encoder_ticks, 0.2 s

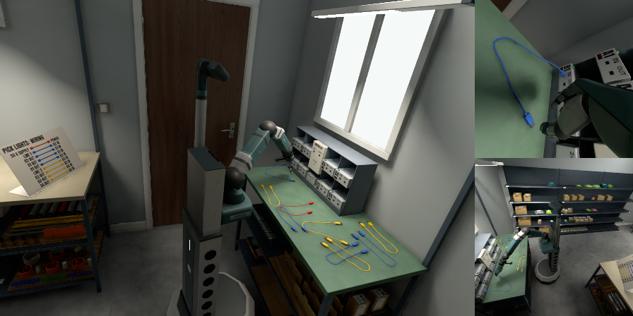R joints -24 46 84 7 -34, 696 283 90, 29 -23 -93, 63 78 0, 21, tips 15 21 124, 15 72 125, 7 43 74. Torso joints 637. Base. Camera -506 -991 918, 46 79 -41, 88 -46 10
1769,2573,3005,2131,1663,21,15,21,124,15,72,125,7,43,74,637,0,0,2048

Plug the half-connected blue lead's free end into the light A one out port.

1770,2600,2998,2104,1668,21,15,21,124,15,72,125,7,43,74,637,0,0,2048
